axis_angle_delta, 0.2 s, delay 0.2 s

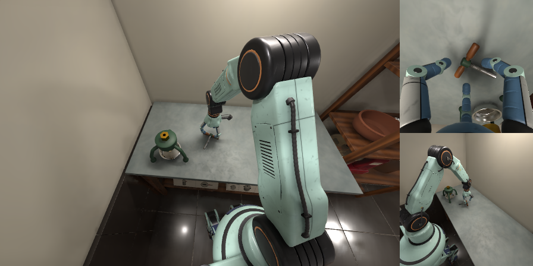R 478 27 58, 0 0 -100, -79 62 0, 65, tips 0 -41 147, 35 20 146, -35 20 147. Base. Camera 43 194 700, 56 -13 -82, -22 -98 0

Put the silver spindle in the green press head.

position: -0.1 0.2 -1.6; gripper: 6.6; thumb: 0.0 -0.1 0.0; index: 0.0 0.0 0.0; middle: 0.0 0.0 0.0
base: 0.0 0.0 0.0
